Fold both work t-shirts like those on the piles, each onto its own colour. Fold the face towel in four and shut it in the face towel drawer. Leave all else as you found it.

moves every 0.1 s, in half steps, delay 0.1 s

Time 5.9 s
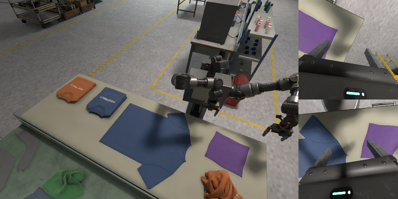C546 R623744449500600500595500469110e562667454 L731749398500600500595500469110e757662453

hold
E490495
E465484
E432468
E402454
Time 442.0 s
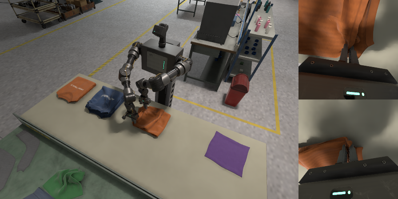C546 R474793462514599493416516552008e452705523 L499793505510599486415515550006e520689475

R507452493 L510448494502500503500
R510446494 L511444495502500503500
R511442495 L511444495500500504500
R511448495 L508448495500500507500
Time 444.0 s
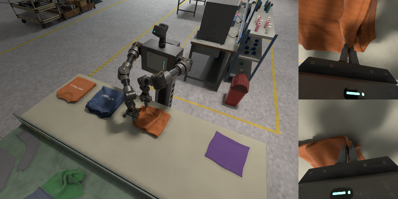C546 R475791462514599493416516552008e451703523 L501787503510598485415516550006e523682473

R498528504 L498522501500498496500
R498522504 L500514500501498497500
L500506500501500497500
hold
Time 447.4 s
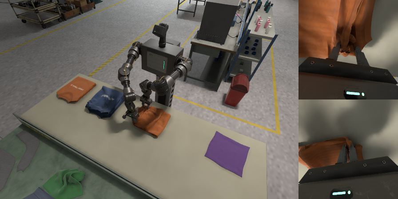C546 R474793463514599493416516552008e451705524 L498795506498600493414502551046e526691470

L500510500493498485497
L500510500493500485509
hold
L498508501498500497500
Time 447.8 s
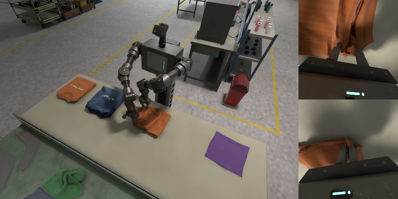C546 R474793463514599493416516552008e451705524 L498796506508599488415513551043e520691475

hold
hold
hold
hold
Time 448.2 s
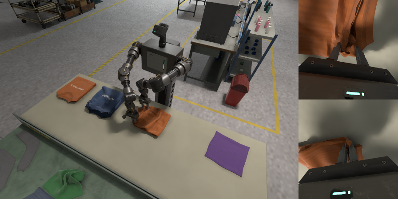C546 R474793463514599493416516552008e451705524 L498796506508599487415514551045e520691475

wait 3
L502508499500498500494
L503508498499498498490
L505508497500500496500
L505506497500500496494
L507506496498500497500
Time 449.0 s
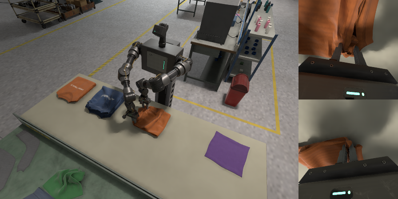C546 R474793463514599493416516552008e451705524 L499796506510599487415515550031e520691475

L507506496498500497495
L508506497497500495500
L508508497498500494495
L508508497498500494500
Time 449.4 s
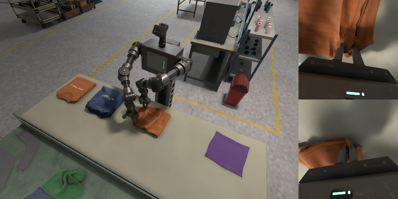C546 R474793463514599493416516552008e451705524 L500796506512598485415518550022e519691476

L508506495498500494494
L508508495497498495500
L507508496498498497495
L507506496498500497500
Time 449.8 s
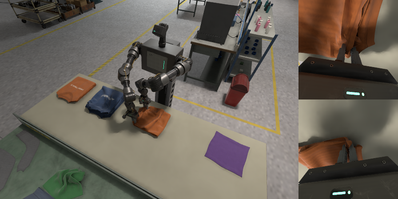C546 R474793463514599493416516552008e451705524 L501796505516597484416522549013e518691477

L505506497498500497495
hold
L503508498502500499497
L505508497
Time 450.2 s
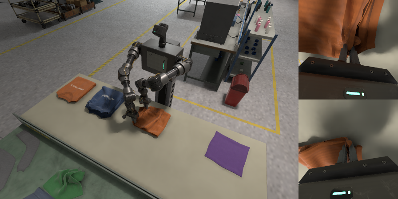C546 R474793463514599493416516552008e451705524 L501796505517597483416523549008e517691478

L505508497500500500500
L505506497
hold
hold
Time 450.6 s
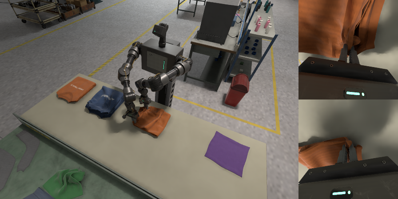C546 R474793463514599493416516552008e451705524 L502795504517597483416523549008e518691477

hold
hold
hold
L502506499
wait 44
R502484499e499500498 L505482497502500503500e507478493
R505464497e493472497 L507458496504500507500
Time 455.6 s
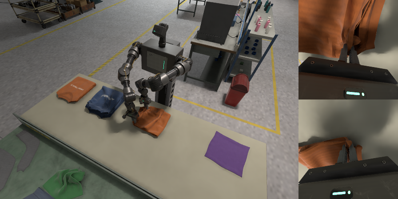C546 R475792463514599493416516552008e451705524 L502794504516597483416523549008e518690477

R508452495 L508442495505500508500
R510448494 L511440498504500509500
R510446494 L509440496503502512500
R510448494 L507446496503502512500
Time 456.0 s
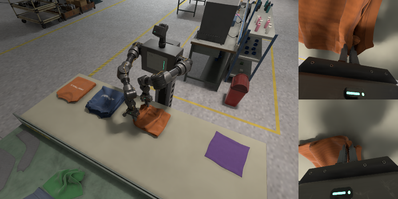C546 R476782461514599493416515552008e451697523 L504783503509599486415515550007e525679472

R507466496 L505464497503500508500
L502486499
hold
L500502500500500500500
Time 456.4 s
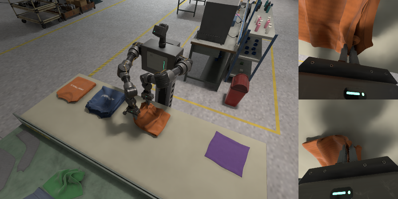C546 R477778461514599493416515552008e451695522 L504778503505599487414511550007e528676470

R500500500 L500500500
hold
hold
hold
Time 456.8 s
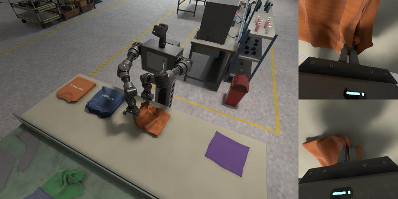C546 R477778461514599493416515552008e451695522 L504778503505599487414511550007e528676470

R503486498 L505486497500502500500
R508470495500502500500 L512470492499504498500
R513446494502504499500e511456495 L521448492501506497500
R517432496502508499500e515442497 L527434490501508497500
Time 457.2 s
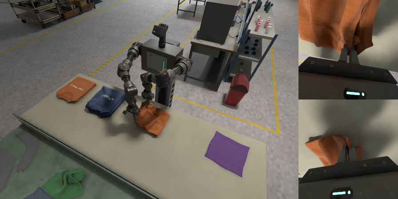C546 R479771460514599493417515554008e453691522 L507771501506599487416512553007e531671469

R513424499503510498500e510436501 L530426488501512497500
R513424501503512498500e509436503 L530426488501514497500
R508428505504514500500e510442505 L530428488501516497500
R505420504504516500500e508434509 L528422484501518497500
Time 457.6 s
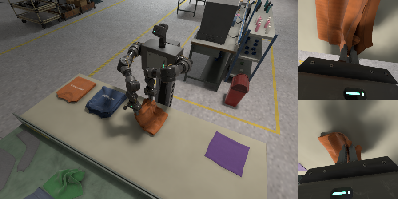C546 R481756460514599494422514561008e455678522 L513756498506599486422513561007e540657467

R503426508504518500500e505438511 L531424482501520497500
R499426513504520500500e498436515 L533424481502522499500
R495426515504524500500e495438518 L532422479501524502500
R495424518504528500500e494438520 L529422479502528503500
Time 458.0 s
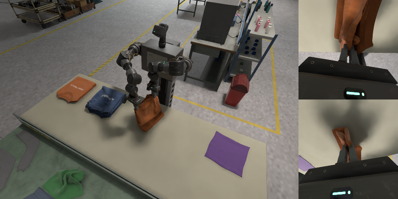C546 R481743462513599495431513571008e455665525 L519742495504599486431513571007e554645467

R490426521504532500500e491444520 L526424478502532506500
R486426526506534501500e491438527 L523426480502534506500
R486426530507534500500e492432531 L514428481503536505500
R484426534507536500500e490436533 L502428485502536503500
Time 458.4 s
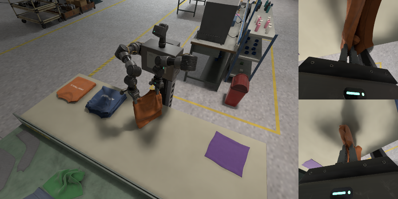C546 R478726467511599496451509587008e453652531 L523725490496599488451508587007e573636467

R480426536504538500500e485436536 L493428485502536503500
R478428540504536500500e483442540 L489432486503536501500e545472519
R473432543506536501500e480442543 L486434483504536500500e540464529
R471436547506536501500e477446546 L486438483504538500500e534464531
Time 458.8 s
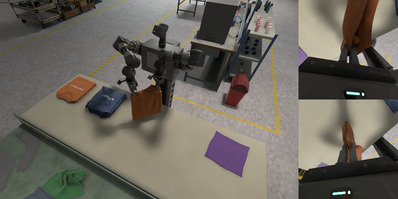C546 R474713474510599496472507596008e449640539 L521713487493599492472506596007e583630471

R469442548506538501500e475448549 L486444483504538502500e526474522
R467446552504538500500e470454550 L485450481503538501500
R465454553504538500500e467460552 L479456482503538501500
R465460556504538500500e466462555 L471462488504538500500
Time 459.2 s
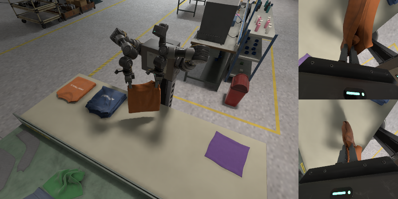C546 R468702484509600496498504600008e443630549 L518703484491599496498503600007e586626474

R461464558504538500500e464466554 L456466495504538500500
R460466559504536500500e465468556 L447470498503536498500
R464476552504530500500e472474549 L452478502502530499500
R471484540504522500500e479482537 L463486502502522499500
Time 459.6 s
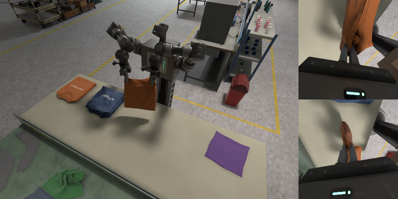C546 R460696495508600497522502598008e436624560 L509697483491600501522501598007e579623477

R485492521502512499500e489492519 L481492500501512502500
hold
R503500498
hold
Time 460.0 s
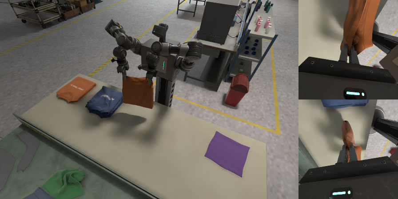C546 R459695498508600497527501596008e435623563 L507696483491600502527500596007e577623478

hold
R498500501500502500500
hold
L498500504
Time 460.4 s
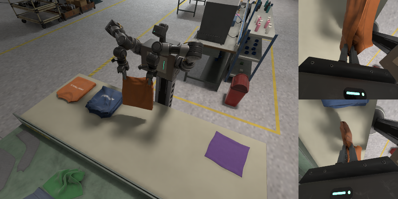C546 R458695498508600497527501596008e435623563 L506696483491600502527500596007e577623478

hold
L499498503500502500500
L500498500
hold
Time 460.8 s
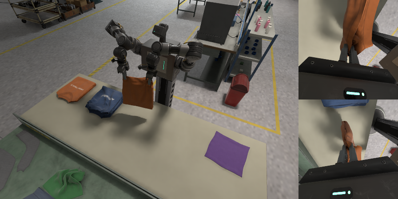C546 R459695498508600497527501596008e435623563 L506696483491600502527500596007e576623478

hold
hold
hold
hold
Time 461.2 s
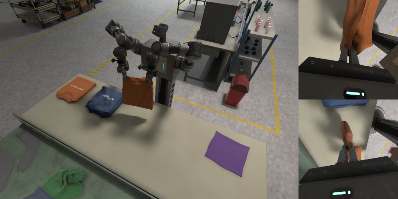C546 R459695498508600497527501596008e435623563 L506696483491600502527500596007e576623478

hold
hold
hold
B500500496
B500500489
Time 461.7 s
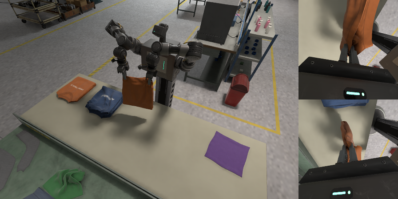C546 R459695498508600497527501596008e435623563 L506696483491600502527500596007e576623478

B500500481
B500500473
R496498505 B500500466
L497500502 B500500460
